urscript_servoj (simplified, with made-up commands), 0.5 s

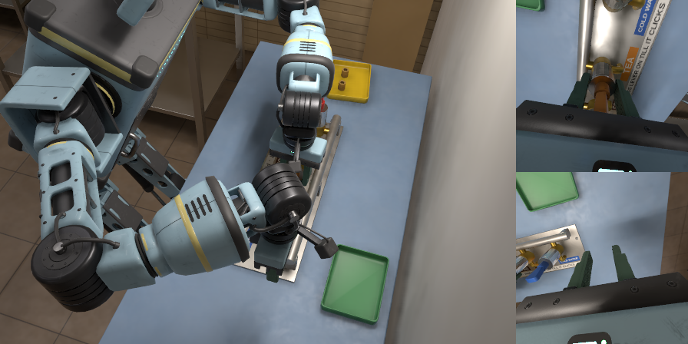R joints 127 64 -89 101 97 -100 41, 490 -374 220, 0 0 -100, -6 -100 0, 33. L joints 120 -2 -96 80 -85 84 -15, 467 -90 123, 0 0 -100, -99 11 0, 39. Torso joints 408. Base. Camera 573 -822 1033, -16 61 -77, 97 26 0
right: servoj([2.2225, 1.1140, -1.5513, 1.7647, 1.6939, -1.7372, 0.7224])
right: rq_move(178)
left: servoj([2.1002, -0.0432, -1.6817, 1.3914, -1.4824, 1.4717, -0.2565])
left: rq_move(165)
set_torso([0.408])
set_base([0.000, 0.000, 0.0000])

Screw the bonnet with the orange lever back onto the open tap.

left: servoj([2.0760, -0.0391, -1.6521, 1.3937, -1.5130, 1.4901, -1.2627])
left: rq_move(187)
